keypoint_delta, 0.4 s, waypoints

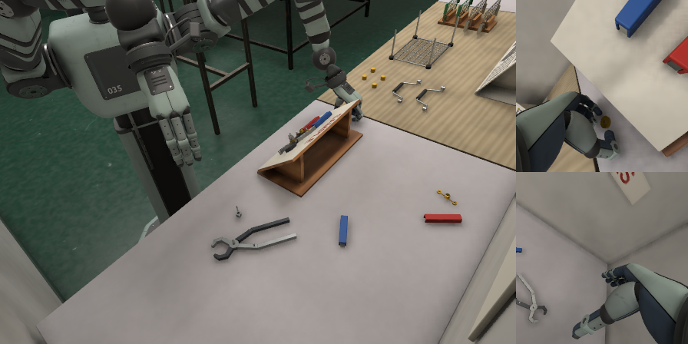R -153 344 447, 0 100 0, 39 0 -92, 81, tips 13 -10 103, 18 89 104, 3 89 105, -11 90 102. L 208 676 906, -1 100 0, -79 -1 61, 19, tips 13 -17 90, 14 -61 91, 5 -36 63, -8 -34 56. Base. Camera 675, -7 69 72, 99 11 0

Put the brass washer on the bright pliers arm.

R500500500 L500500500506499495494499504t500496500i501507500m500500500r500500499 B500500500
